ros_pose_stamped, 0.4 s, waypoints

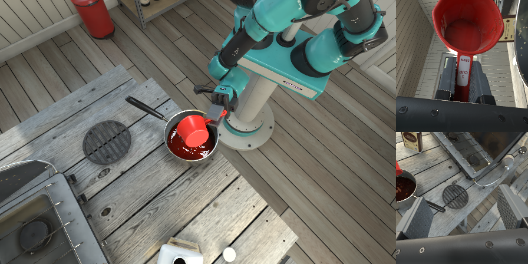R 518 -422 467, 86 28 -42, 47 -76 45, 94. L 559 -77 197, 99 6 16, 13 32 -94, 19. Camera 819 -7 755, -33 -15 -93, -50 86 4
right_pose: {position: {x: 0.5183, y: -0.4218, z: 0.4666}, orientation: {x: 0.771, y: 0.342, z: 0.534, w: 0.055}}
right_gripper: {position: 0.0940}
left_pose: {position: {x: 0.5586, y: -0.0771, z: 0.1968}, orientation: {x: -0.397, y: 0.512, z: -0.428, w: 0.630}}
left_gripper: {position: 0.0190}

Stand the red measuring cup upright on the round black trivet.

left_pose: {position: {x: 0.5604, y: -0.0738, z: 0.1973}, orientation: {x: -0.426, y: 0.511, z: -0.431, w: 0.610}}
left_gripper: {position: 0.0004}
